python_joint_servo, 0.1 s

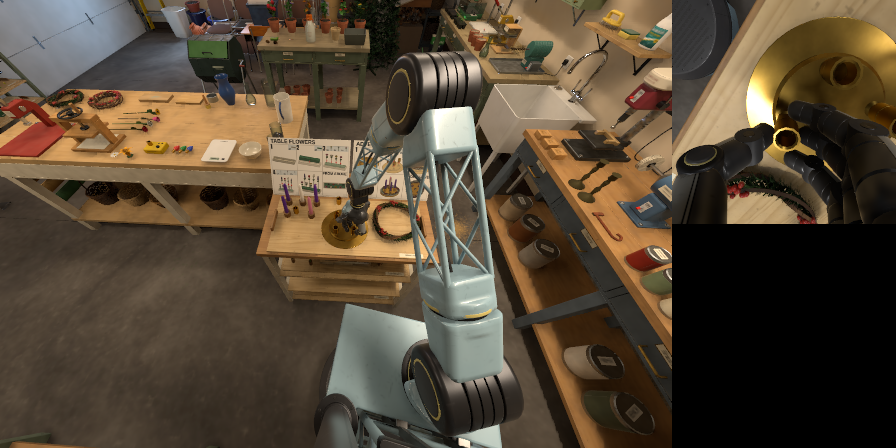R joints -24 47 4 113 -7 21 -12, 590 272 83, 0 0 -100, 70 71 0, 23, tips 0 -21 175, 30 12 175, 0 25 179, -30 11 175. Torso joints 705. Camera 9 220 964, 55 13 -83, 23 -97 0
arm.servo_j([-0.415, 0.817, 0.071, 1.965, -0.129, 0.365, -0.210])
arm.gripper.move(0.023)
arm.move_thumb(0.000, -0.021, 0.175)
arm.move_index(0.030, 0.012, 0.175)
arm.move_middle(0.000, 0.025, 0.179)
arm.move_ring(-0.030, 0.011, 0.175)
torso.move(0.705)

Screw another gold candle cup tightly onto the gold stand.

arm.servo_j([-0.507, 0.818, -0.035, 1.960, 0.067, 0.368, 0.115])
arm.gripper.move(0.008)
arm.move_thumb(0.000, -0.010, 0.171)
arm.move_index(0.030, 0.013, 0.176)
arm.move_middle(0.000, 0.010, 0.175)
arm.move_ring(-0.030, 0.013, 0.175)
